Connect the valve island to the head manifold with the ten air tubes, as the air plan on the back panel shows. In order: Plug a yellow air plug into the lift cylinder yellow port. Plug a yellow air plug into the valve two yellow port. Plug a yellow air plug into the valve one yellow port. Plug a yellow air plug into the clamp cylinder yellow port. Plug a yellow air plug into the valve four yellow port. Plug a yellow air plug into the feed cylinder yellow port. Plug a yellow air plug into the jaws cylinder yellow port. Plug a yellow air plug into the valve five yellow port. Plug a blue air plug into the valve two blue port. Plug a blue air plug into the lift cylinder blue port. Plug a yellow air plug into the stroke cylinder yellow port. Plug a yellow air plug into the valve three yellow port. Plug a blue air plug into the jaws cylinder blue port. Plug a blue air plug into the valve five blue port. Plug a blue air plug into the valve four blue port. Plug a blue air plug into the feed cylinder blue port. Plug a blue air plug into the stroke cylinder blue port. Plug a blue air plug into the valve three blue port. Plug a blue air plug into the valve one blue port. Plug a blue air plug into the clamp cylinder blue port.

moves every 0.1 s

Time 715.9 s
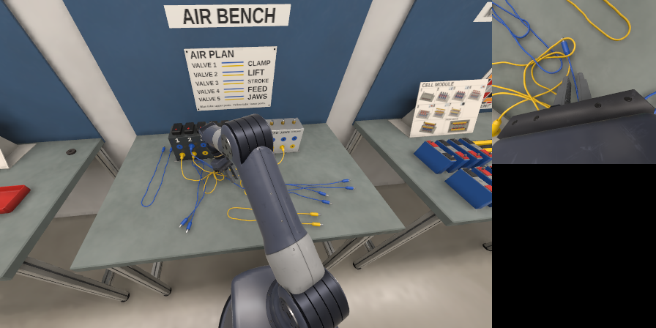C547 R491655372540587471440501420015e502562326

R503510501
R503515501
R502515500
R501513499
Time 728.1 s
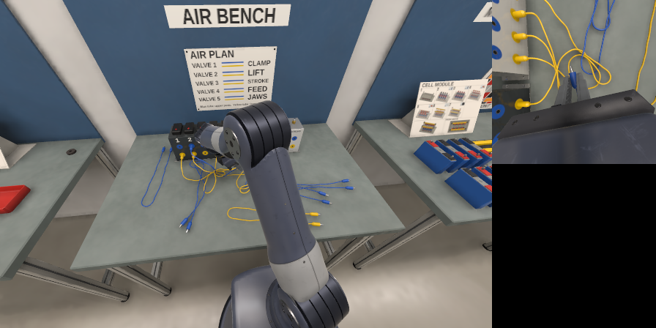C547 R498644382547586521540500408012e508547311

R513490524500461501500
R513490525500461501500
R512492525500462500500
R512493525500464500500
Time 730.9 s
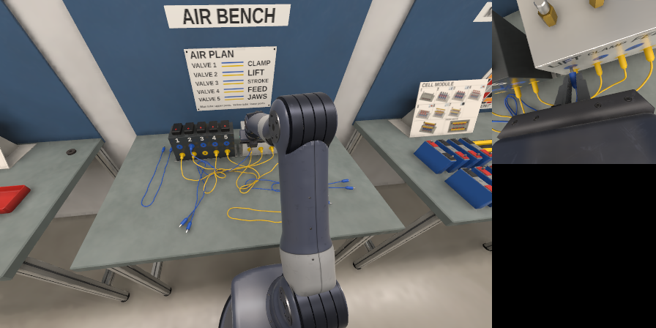C547 R508640414495586550599500511012e526545316

R500499508
R500499510
R500499510
R500499510
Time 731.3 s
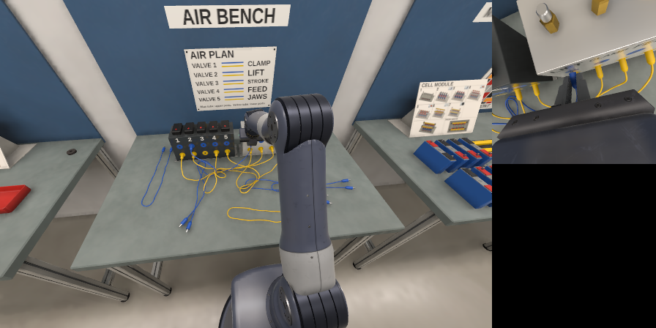C547 R507640417495587549599500510012e525546318

R500499509
hold
R500499507
R501499503
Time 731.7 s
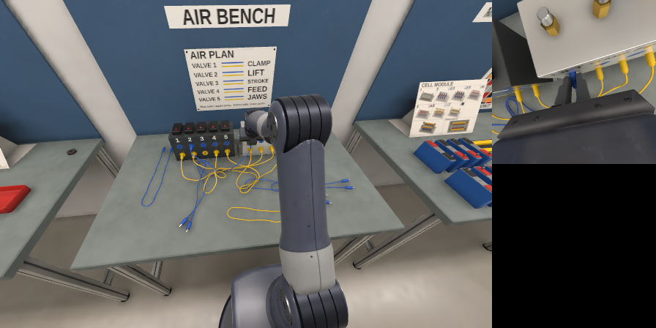C547 R507640418495587549599500511012e525547319

R501499500
R501499499
hold
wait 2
R501499499500500500513
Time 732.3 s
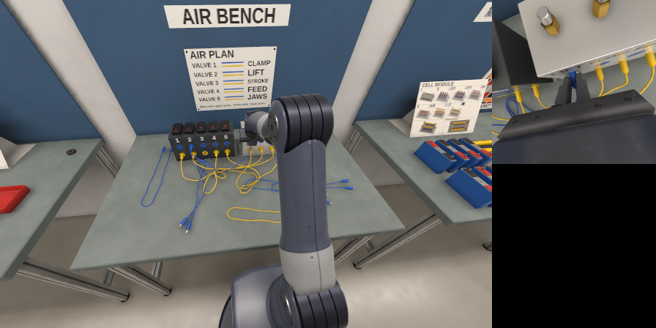C547 R507640417495586550599500511012e526546317

hold
hold
hold
R501497498
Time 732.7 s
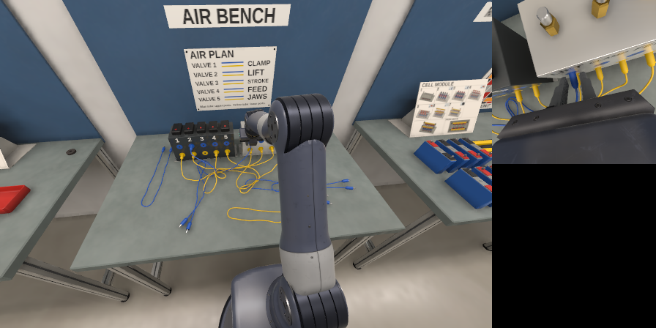C547 R507640417495586550599500511025e526546317

R501492494
R504486485501502500500
R513481470501508500500
R523482458500516500500
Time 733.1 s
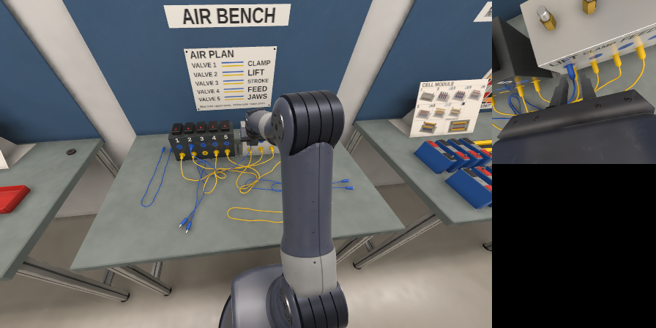C547 R510635410497586551600500506025e527541310

R532493451500523500500
R537505450500529500500
R540511451499533500500
R541513451499535500500
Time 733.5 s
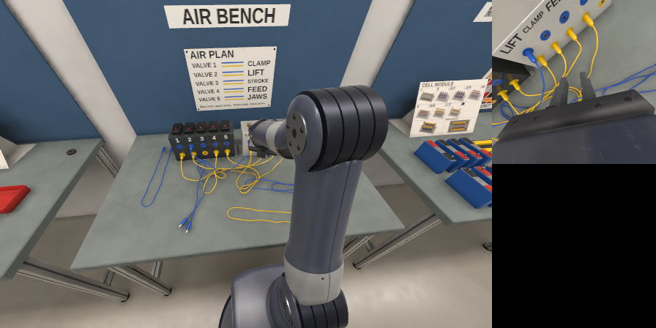C547 R525635389517586548594501466025e529534297

R540514453500536500500
R541514451500539499500
R542514451499540499500
R542514451499539500500
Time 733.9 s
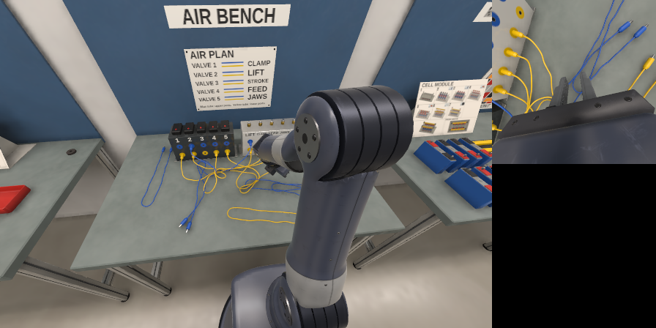C547 R542642368539586532562501421025e531532292

R542515450500538500500
R542515450500536499500
R539513454499530499500
R534512460499524500500
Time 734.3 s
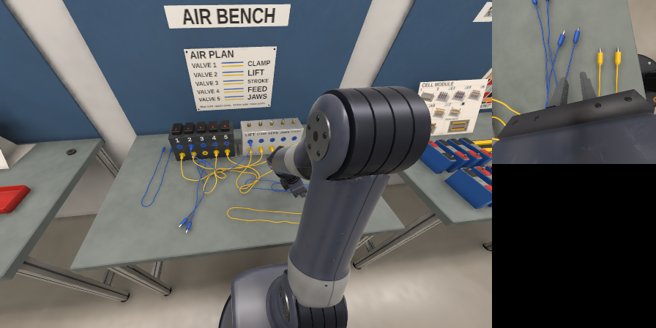C547 R559648348550586508515501401025e534532291

R527510467499518500500
R521507475499512500500
R515504483500508499500
R509503489500504499500
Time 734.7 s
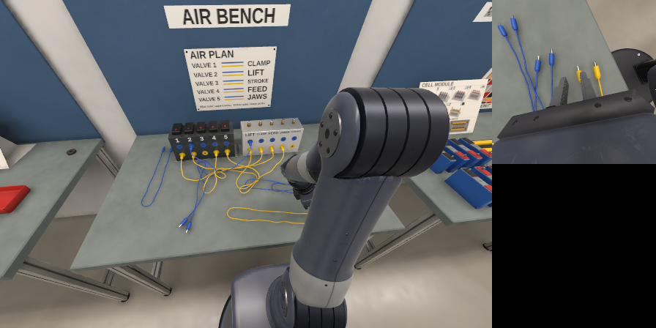C547 R568651337550587498496500400025e538532291

R505502494500502500500
R502500498
R501500499
hold
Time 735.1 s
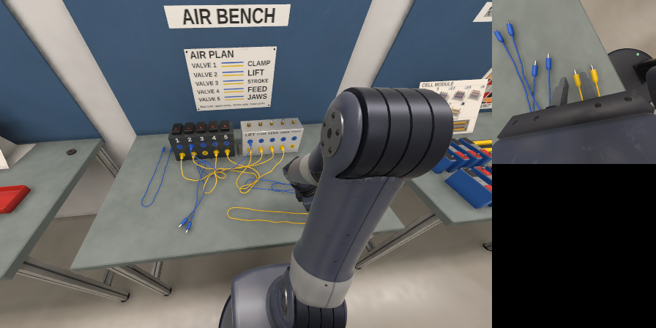C547 R570652335550586497493501400025e538532290

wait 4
R499500500
hold
hold
hold
R500507500500501500500
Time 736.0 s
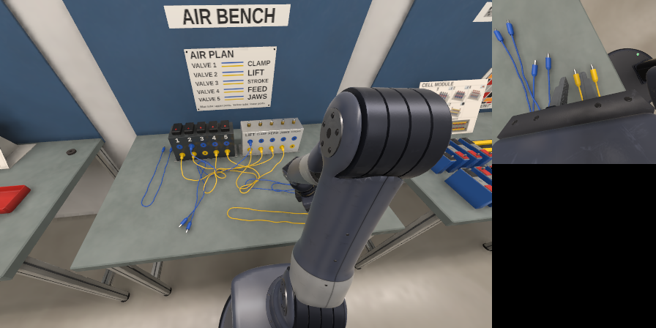C547 R570652335550586497493501400025e538532290

R500515499
R500521499
R499523499500501500500
R499519499
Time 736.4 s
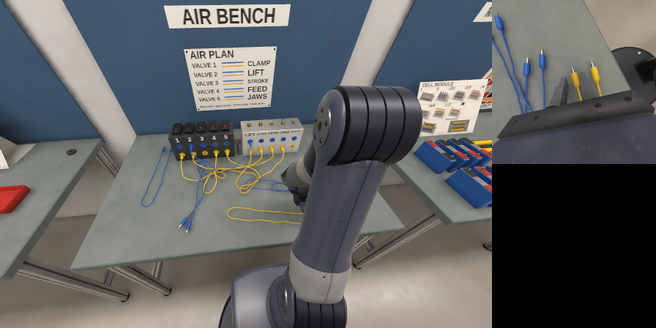C547 R569659335550586496492500400025e538535299

R500513500
R500507500
R501503500
hold
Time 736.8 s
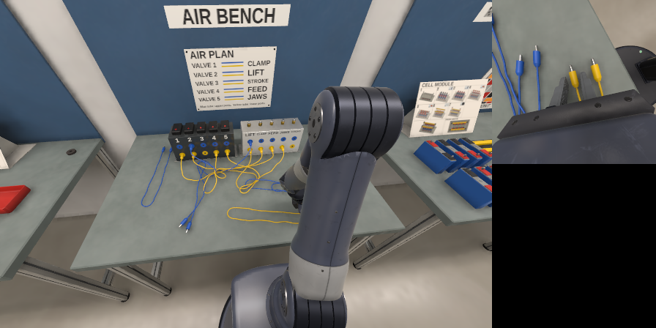C547 R569664335550586496491500400025e538537303

R501500499500500500474
hold
hold
hold
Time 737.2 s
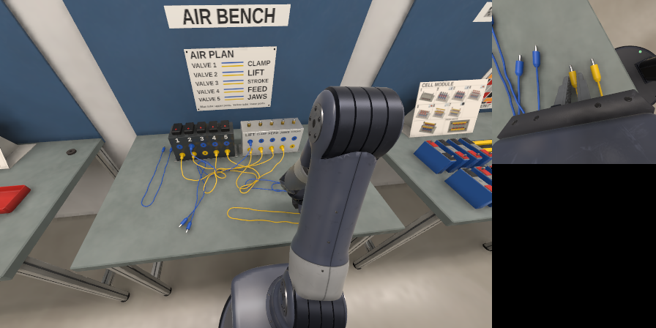C547 R569664335550586496491500400013e538537303

hold
hold
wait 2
R500493500
R500484501500498501500
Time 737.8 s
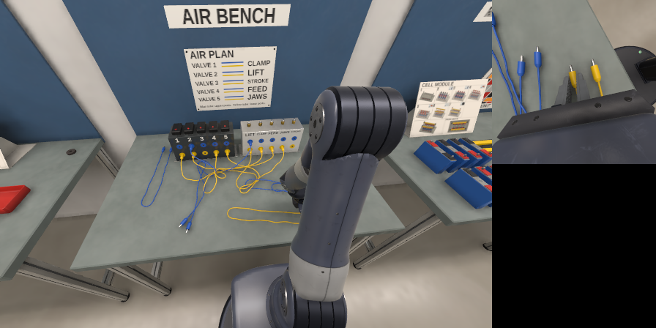C547 R569662335550586496492500400012e538536302

R500469503500493501500
R500457506500489500500
R499448512500484499500
R499447519500480500500
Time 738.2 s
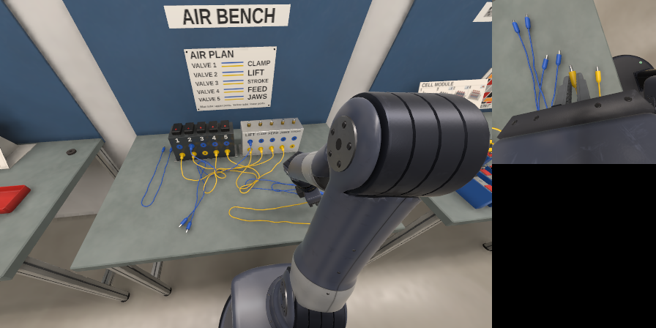C547 R569646338550586504508500400012e537530283

R499452528500476500500
R498458538500473500500
R497471547500472500500
R497481554500470500500
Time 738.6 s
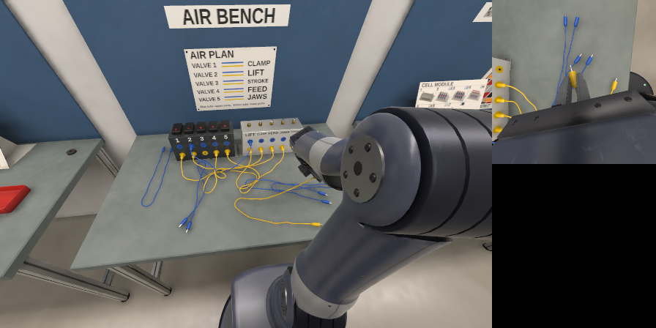C547 R568627357543586525550500413012e537528273

R497491557501469499500
R497496558501469500500
R497500557500469500500
R497504557501469500500
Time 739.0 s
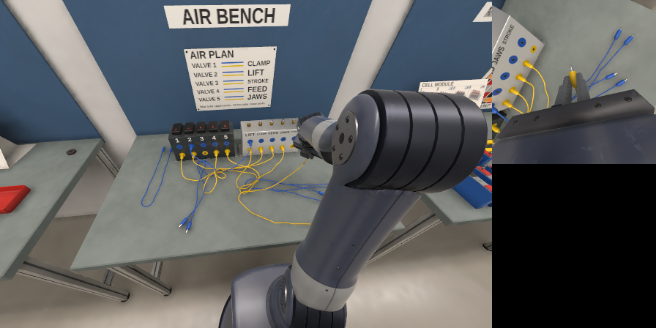C547 R566625382528586542583500444012e539530285

R497510555501471500500
R497517553501471500500
R497529546500472500500
R497540537501475500500
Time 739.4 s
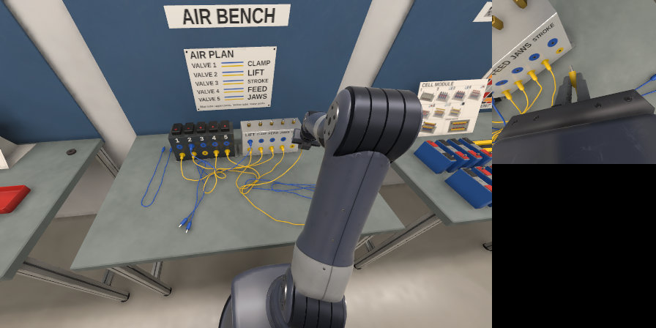C547 R565635403509586550599499483012e545537303

R498543530501479501500
R498541525500482501500
R498532521500487500500
R498523518500491500500
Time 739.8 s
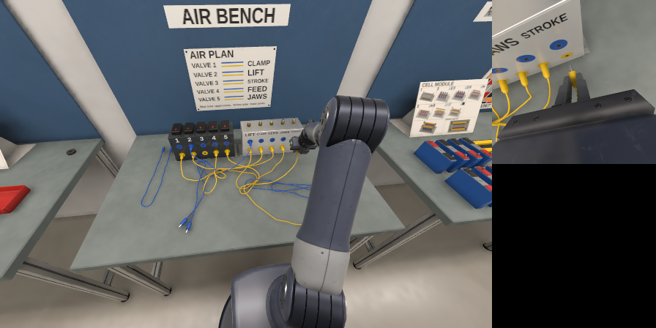C547 R564650414497586550600500507012e550548319

R498514513501494500500
R499508508
R499504505500498500500
hold
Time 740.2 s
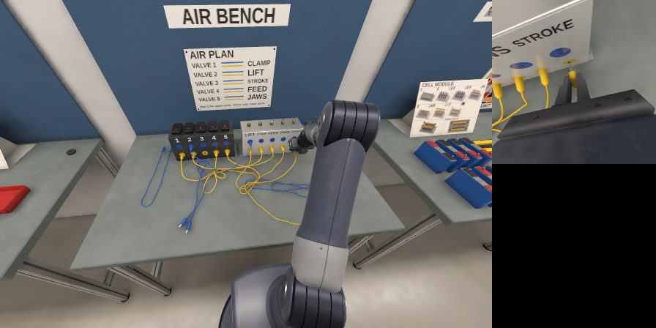C547 R563653418494586550599500512012e551552324

hold
R500499499
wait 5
R500499498
hold
R500499499
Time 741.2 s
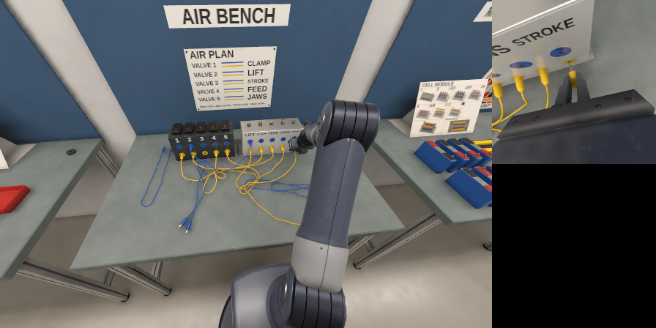C547 R563653418494586550599500512012e551552324

hold
hold
R500498501
R500498503
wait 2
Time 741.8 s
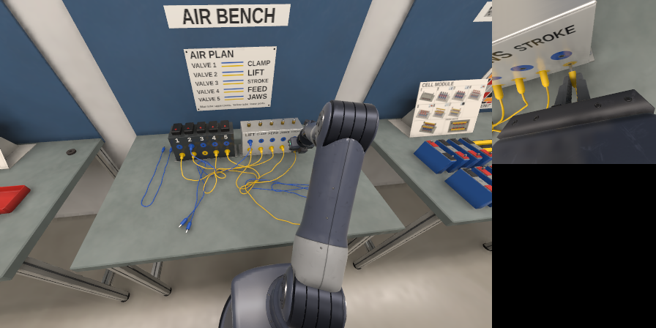C547 R563653419494586550599500512012e551553324

R500498502
R500498505
R499499507
R499500508
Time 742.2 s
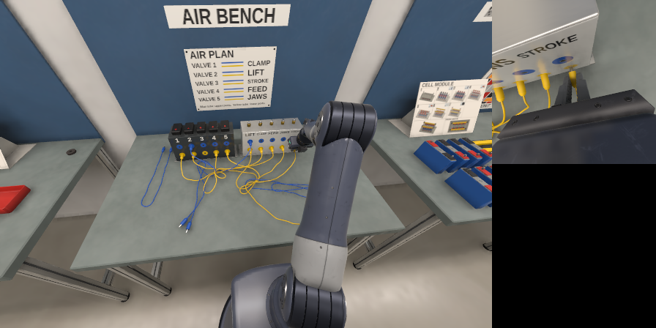C547 R563653421494587550599500512012e551554326

R499500510
R499500510
R499499511
R499499509
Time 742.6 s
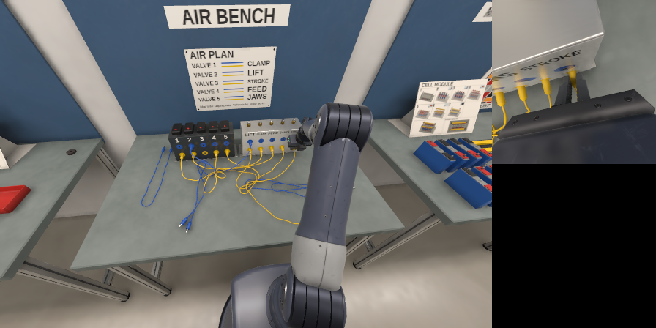C547 R563653424494587549599500512012e551555328

hold
hold
R500499503
R500499500
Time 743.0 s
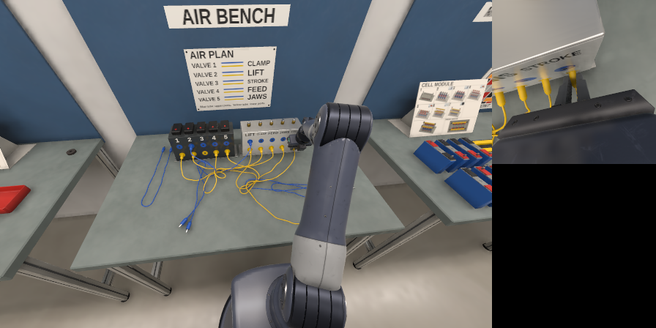C547 R563653423494587549599500512012e551555327

R500499499
hold
hold
R500499500501500501514
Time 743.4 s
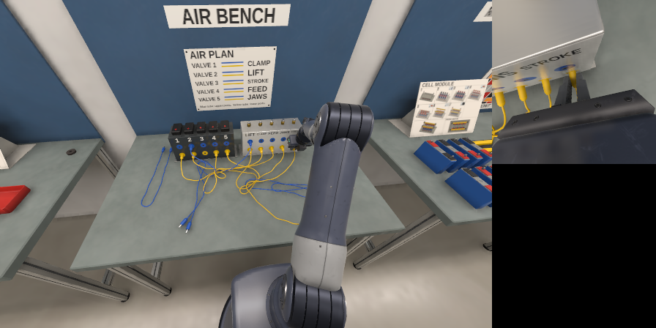C547 R563653423494586550599500512012e551555327

hold
R500499499500500500500
hold
R501496496
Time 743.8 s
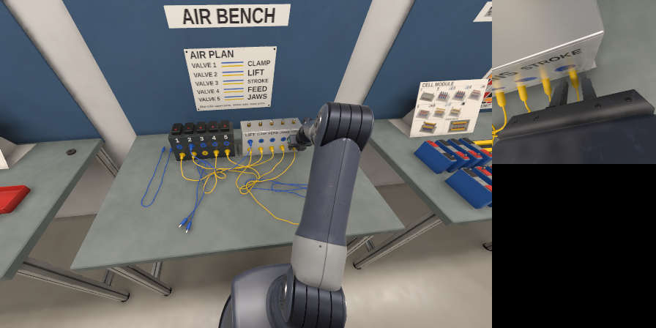C547 R563653423494586550599500512026e551555327

R502490492
R502481482500504500500
R502473467500510500500
R503470455500517500500
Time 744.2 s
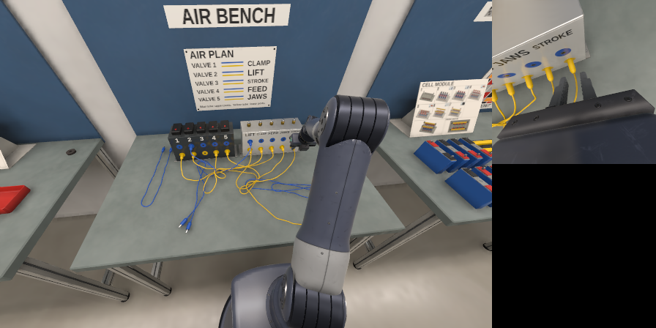C547 R564644413499586551600500502026e550547318

R503474449500523500500
R503480449500526500500
R502484453500525500500
R502488456500526500500
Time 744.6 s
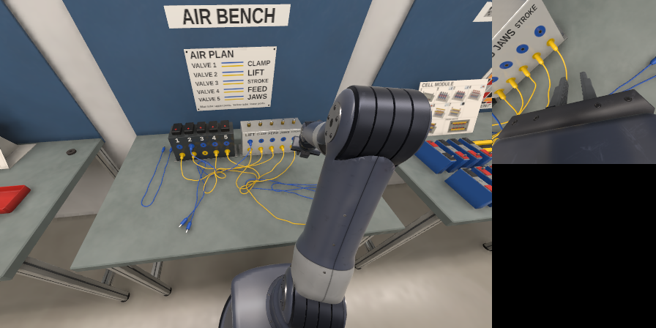C547 R564636392517586549594501466026e544536300

R503490456499527500500
R503493454499528500500
R503497451500530500500
R503502448500533500500
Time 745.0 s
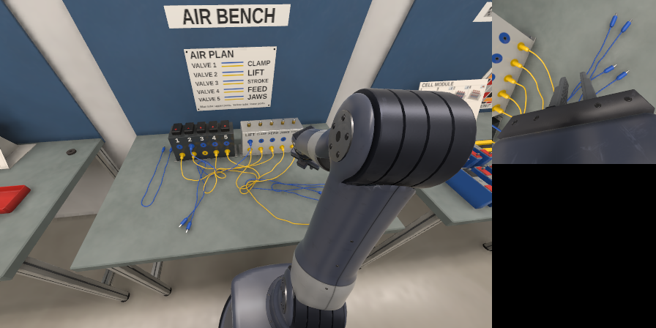C547 R566634371535586537571502429026e539531287

R503508445499535500500
R503515442499537500500
R504521440499537500500
R504524442499534500500
